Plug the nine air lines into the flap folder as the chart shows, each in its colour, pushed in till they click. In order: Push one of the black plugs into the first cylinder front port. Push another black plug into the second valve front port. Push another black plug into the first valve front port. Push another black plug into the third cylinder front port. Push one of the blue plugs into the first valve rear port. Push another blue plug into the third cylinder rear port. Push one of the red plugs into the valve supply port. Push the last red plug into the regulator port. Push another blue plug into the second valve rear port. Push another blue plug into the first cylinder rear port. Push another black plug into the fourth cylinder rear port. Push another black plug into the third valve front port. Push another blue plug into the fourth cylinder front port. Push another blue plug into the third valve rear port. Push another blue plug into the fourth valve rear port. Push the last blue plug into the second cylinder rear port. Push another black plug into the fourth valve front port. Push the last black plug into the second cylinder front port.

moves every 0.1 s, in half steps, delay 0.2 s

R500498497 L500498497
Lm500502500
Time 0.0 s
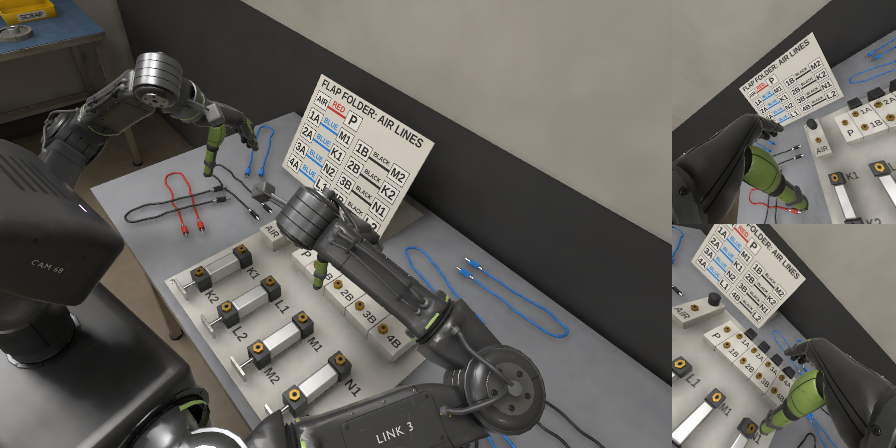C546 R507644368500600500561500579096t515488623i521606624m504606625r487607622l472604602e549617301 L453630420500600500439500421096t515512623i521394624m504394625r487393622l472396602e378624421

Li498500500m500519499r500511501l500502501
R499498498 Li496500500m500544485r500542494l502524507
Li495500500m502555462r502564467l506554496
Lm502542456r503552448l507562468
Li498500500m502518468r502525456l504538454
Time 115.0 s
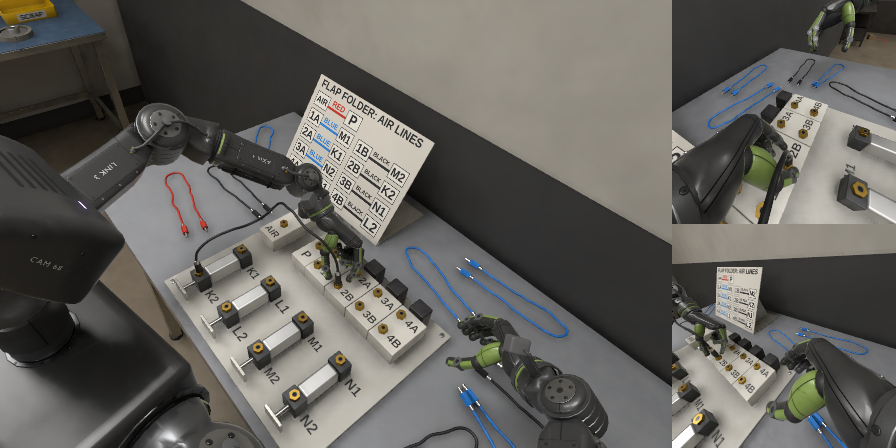C546 R562667343440573532547499588060t515510625i521584625m504585625r488585622l472587610e544628239 L510687394492582443400495507017t516476624i515432625m506456574r490459565l479461560e424615413

hold
L496498498500500500500
hold
hold
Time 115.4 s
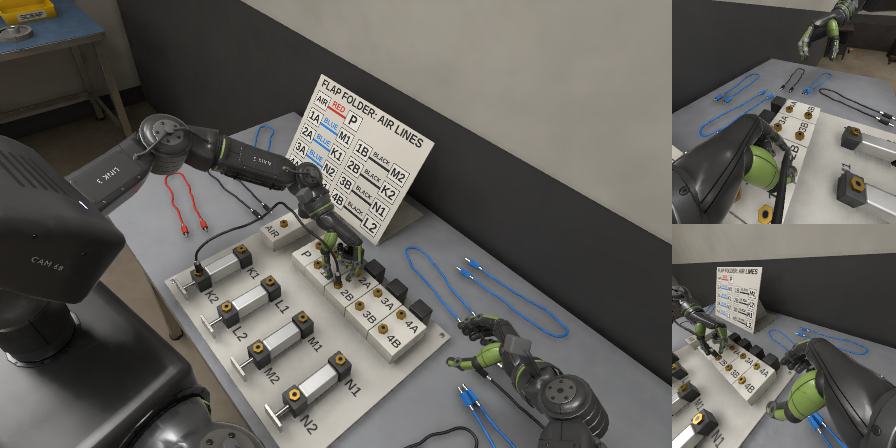C546 R562667343440573532547499588060t515510625i521584625m504585625r488585622l472587610e544628239 L510686394492579439401500513015t515474624i515432625m506456574r490459565l479461560e423619413

Li500501500
Lt500496500i500505500
hold
Lt500496500i500505500
Lt500496500i501505500
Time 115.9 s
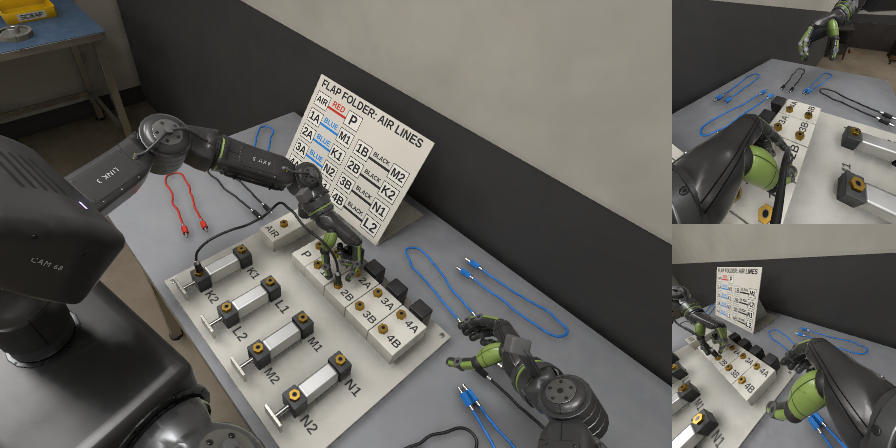C546 R562667343440573532547499588060t515510625i521584625m504585625r488585622l472587610e544628239 L510686394492579439401500513014t515473624i515433625m506456574r490459565l479461560e423619413

Li501505500
Lt500497500i501505500
Lt500501500i500505500
Li500505500
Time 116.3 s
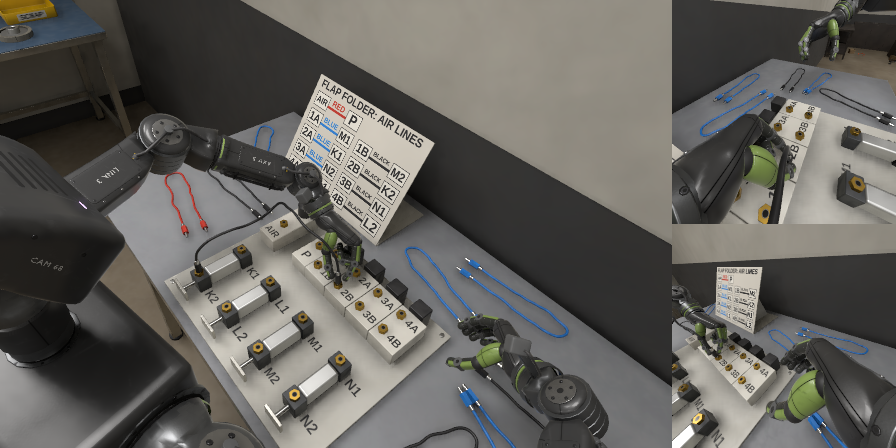C546 R562667343440573532547499588060t515510625i521584625m504585625r488585622l472587610e544628239 L510686394492579439401500513005t515469624i516440626m506456574r490459565l479461560e423619413

Lt500494499i500506498
Lt501485496i502514494m500500497r500500498l500500498
L497500500t502478493i504520491r500500497
L497504500m500500497l501500497
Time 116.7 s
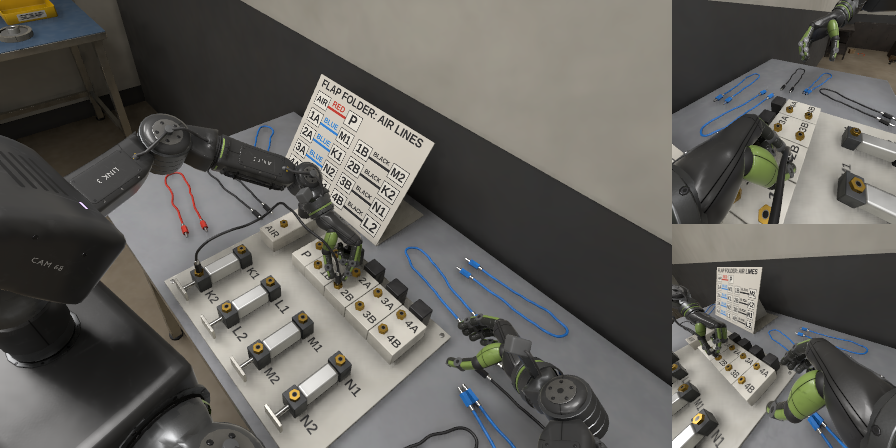C546 R562667343440573532547499588060t515510625i521584625m504585625r488585622l472587610e544628239 L510686394492579439401500513004t515468624i516443626m506456574r490459565l479461560e423619413

L497506500t502486496i502513495m500500497r500500497
L499508498t500488497i499511496m500500497r500500497l501500498
L497512497t500486496i500514495m500500497l500500498
L497514497t500483494i502516493m500500497r500500497l500500498
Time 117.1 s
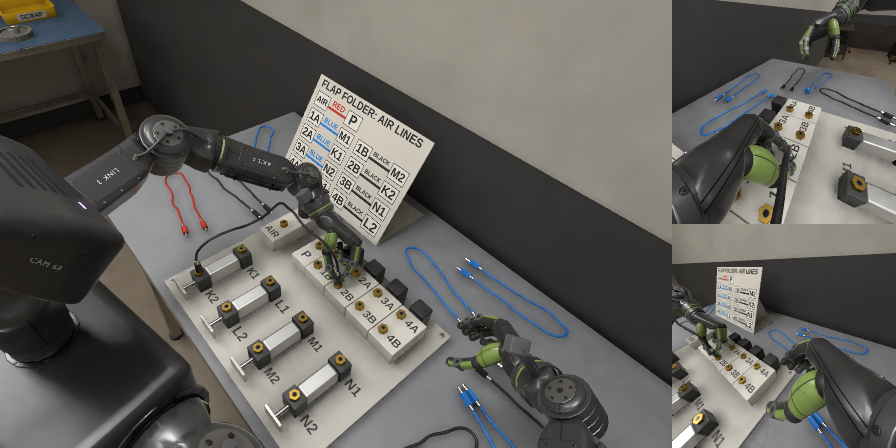C546 R562667343440573532547499588060t515510625i521584625m504585625r488585622l472587610e544628239 L510687395492579439401500513002t516467624i518444625m506456570r490459562l480460557e423619413

L496514498t501481493i503518492m500500497l500500498
L497510500t502479492i503519491m500500497r500499497l500500498
Lt502478491i503518491m500500497l500499498
L496506498m500500497l500499498
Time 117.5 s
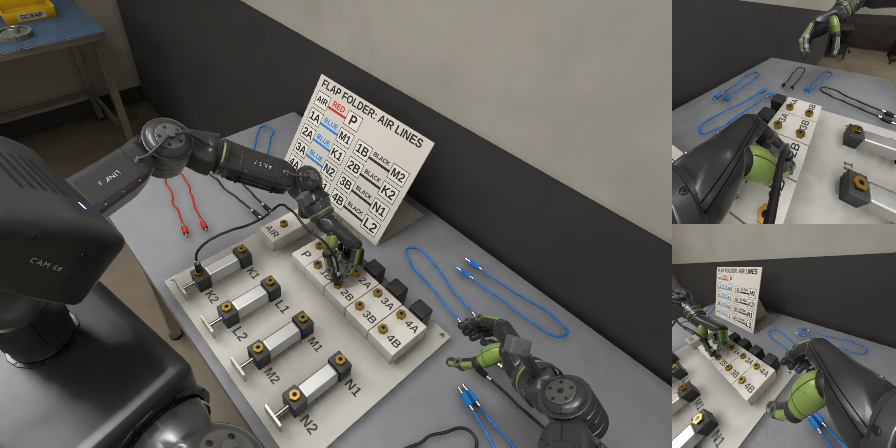C546 R562667343440573532547499588060t515510625i521584625m504585625r488585622l472587610e544628239 L510689394492579439401500513000t516464624i517447624m506456566r490459559l479460554e424621413

Lm500499498r499499498
Ll500499499
hold
hold
L496502498t500485495i501513495r500499500
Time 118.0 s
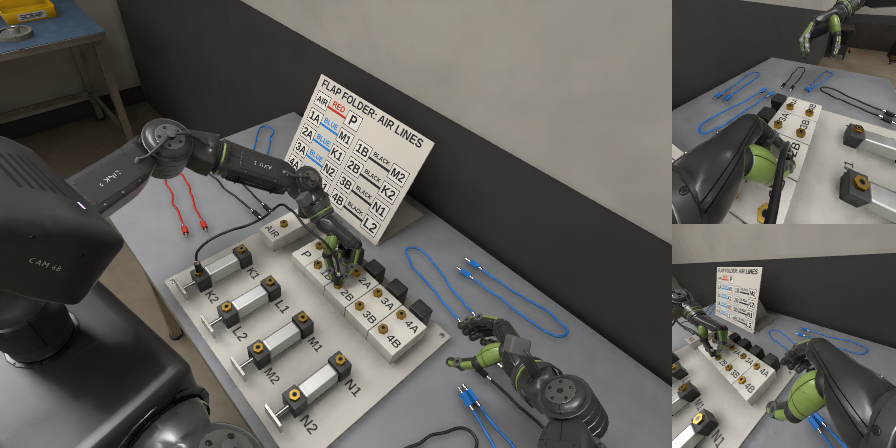C546 R562667343440573532547499588060t515510625i521584625m504585625r488585622l472587610e544628239 L510689394492579439401500513000t517464623i518447624m506455563r490458556l478459552e424621413

L496500498t500496499i500504499r500499500
L496498498t500501500i500499500r500501500
L496496498t500503500i500497500r500501500
L496484498t500505500i500494500m500500501
L496470498t499507500i498491500m500501505r500501502l500500503
L497468500i498491500m500502507r500501506l500501504
